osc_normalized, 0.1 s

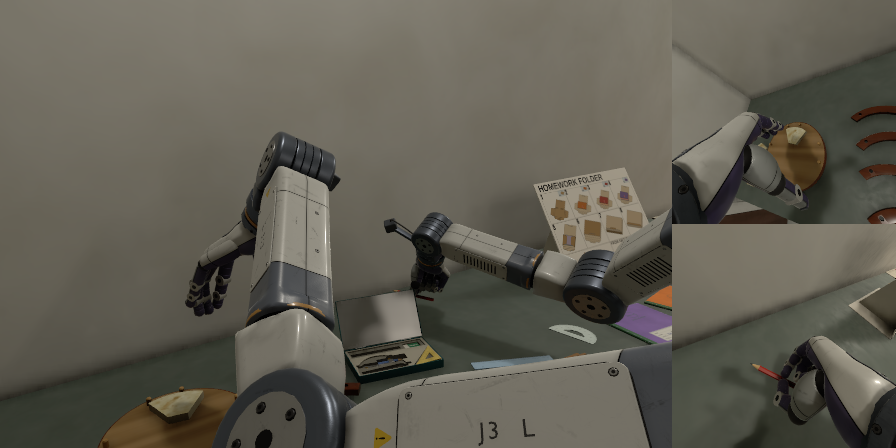R 625 -559 811, 31 9 -95, 1 -100 -9, 0, tips 18 36 106, 19 53 108, 7 44 68, -10 41 61, -21 40 55. L 649 6 1017, 0 0 -100, -100 0 0, 96, tips 15 12 123, 21 -106 124, 4 -106 125, -13 -107 122, -28 -104 102. Base. Camera 232 476 1296, 48 -84 -26, -87 -49 -4

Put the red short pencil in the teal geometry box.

[-0.005, 0.071, 0.128, -0.050, -0.002, 0.080, 1.00, 0.000, 0.000, 0.000, 0.000, 0.000, 0.000, 0.000, 0.000, 0.000, 0.000, 0.000, 0.000, 0.000, 0.000, 0.000, 0.000, 0.000, 0.000, 0.000, 0.000, 0.000, -1.00, 0.000, 0.000, 0.000, 0.000, 0.000, 0.000, 0.000, 0.000, 0.000, 0.000, 0.000, 0.000, 0.000, 0.000, 0.000, 0.000, 0.000, 0.000]
